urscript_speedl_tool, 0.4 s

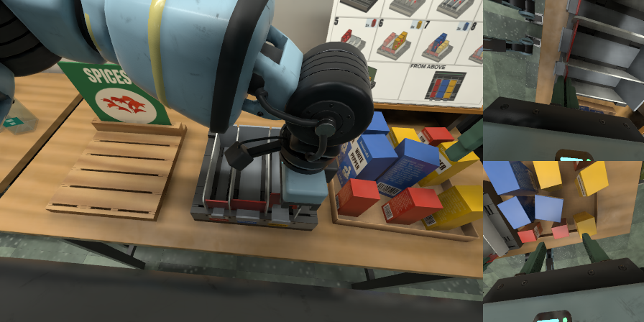R 364 243 187, 0 100 0, 100 0 -9, 70. L 79 327 158, 0 100 0, 8 0 100, 2. Base. Camera 1276, 0 81 58, 100 0 0

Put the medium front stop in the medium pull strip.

speedl(in_tool([0.000, 0.000, 0.000, 0.00, 0.00, 0.00]), a=5) # right
rq_move(93) # right
speedl(in_tool([0.000, 0.000, 0.024, 0.00, 0.00, 0.00]), a=5) # left
rq_move(255) # left
set_base([0.000, 0.000, 0.000])
